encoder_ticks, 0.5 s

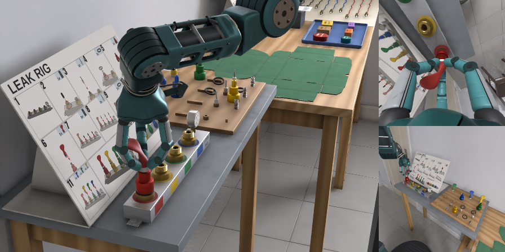R joints -43 36 55 -37 -107 -70, 456 269 97, 0 0 -100, -29 96 0, 11, tips 0 -13 152, 11 6 151, -14 8 152. Torso joints 842. Base. Camera 262 1167 605, 11 -90 -43, -99 -12 0
1556,2455,2674,1628,828,1252,11,0,-13,152,11,6,151,-14,8,152,842,0,0,2048

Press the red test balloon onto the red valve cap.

1556,2464,2646,1631,845,1264,16,-2,11,137,-17,-5,132,16,-13,127,842,0,0,2048
